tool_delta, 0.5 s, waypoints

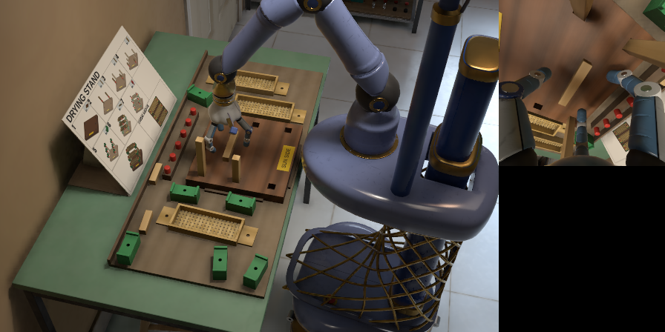R -67 1321 1318, 0 100 -1, -97 1 23, 91, tips 0 -59 147, 43 25 147, -44 26 147. Base. Camera 1420, 0 74 68, 100 0 0

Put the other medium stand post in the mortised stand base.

R500500500500500500464t500519500i485492500m519489500 B500500500
